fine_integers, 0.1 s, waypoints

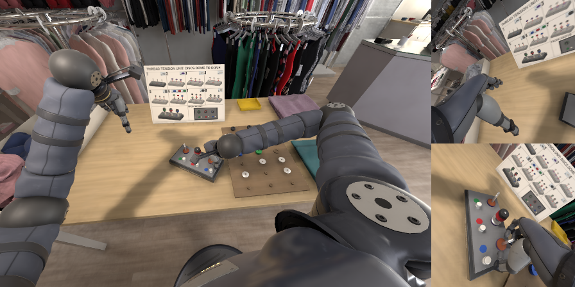R 445 -192 39, 0 0 -100, 100 -5 0, 21, tips 17 22 107, 17 72 108, 6 44 74, -10 40 66, -21 39 59. L 609 47 238, 0 0 -100, -100 0 0, 96, tips 15 12 123, 21 -106 124, 4 -106 125, -13 -107 122, -28 -104 102. Base. Camera 120 -37 545, 59 -32 -74, -47 -88 0
44517,-19204,3893,22772,21640,-74,2105,1706,2155,10670,1695,7156,10751,613,4366,7394,-954,4034,6581,-2104,3913,5908,60887,4715,23757,22216,-22202,-15,9600,1504,1198,12309,2112,-10565,12424,399,-10618,12530,-1256,-10690,12154,-2814,-10436,10223,0,0,0

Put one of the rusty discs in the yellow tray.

44510,-19215,3665,22873,21545,-58,1902,1706,2355,10620,1695,7005,10701,614,4366,7300,-955,4033,6487,-2100,3916,5956,60884,4719,23768,22218,-22202,-13,9600,1504,1196,12309,2112,-10564,12424,399,-10617,12530,-1256,-10692,12153,-2814,-10436,10223,86,-1,4
